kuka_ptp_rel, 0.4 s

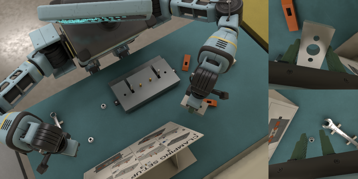R joints 138 67 -85 109 102 -106 86, 460 -367 131, 0 0 -100, -67 -74 -1, 28. L joints 142 31 -101 93 -73 89 -91, 541 145 94, 1 0 -100, 48 -88 0, 56. Torso joints 330. Base. Camera 758 -202 1002, -40 17 -90, 51 86 -6

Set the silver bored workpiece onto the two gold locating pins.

R: PTP_REL {A1 0.03, A2 -0.01, A3 0.01, A4 0.07, A5 0.02, A6 -0.02, A7 0.08}
L: PTP_REL {A1 -0.66, A2 -1.76, A3 0.13, A4 -1.41, A5 -0.25, A6 -0.32, A7 0.36}
L: GRIP(49.9)
